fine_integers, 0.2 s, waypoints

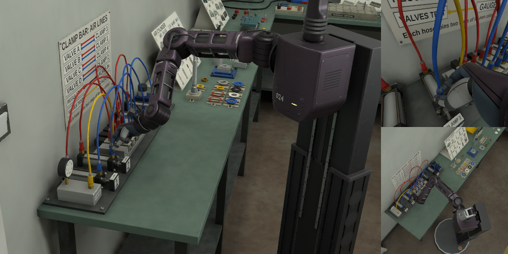R 502 -394 94, 67 2 -74, -11 -99 -12, 6, tips 16 26 104, 13 52 105, 6 38 52, -8 36 47, -17 32 45. Base. Camera 1131 990 924, -50 -74 -45, -84 55 3
50161,-39422,9396,-28554,2188,-10971,597,1613,2633,10420,1321,5179,10520,581,3801,5206,-845,3600,4746,-1713,3152,4535,0,0,0

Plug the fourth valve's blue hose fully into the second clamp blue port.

50319,-39474,10109,-29650,1451,-9467,680,1597,2561,10404,1314,5282,10510,579,3802,5197,-894,3545,4682,-1640,3154,4543,2,0,2
